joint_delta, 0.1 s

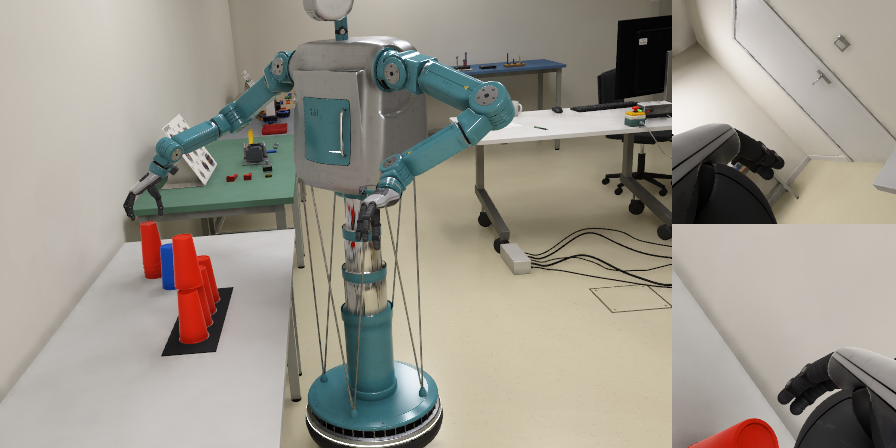R joints 14 57 -21 84 34 -51 43, 467 -515 213, 0 0 -100, 90 -44 -1, 72, tips 15 3 125, 21 90 126, 4 90 125. L joints -1 79 -42 125 -25 -66 112, 401 435 293, 45 21 -87, -78 -37 -50, 96, tips 15 12 123, 21 -106 124, 4 -106 125. Torso joints 454. Base. Camera 1474 1516 826, -64 -71 -30, -72 69 -7

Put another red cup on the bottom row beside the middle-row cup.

R501497499495497504499501t500500500i500500500m500500500 B500500500
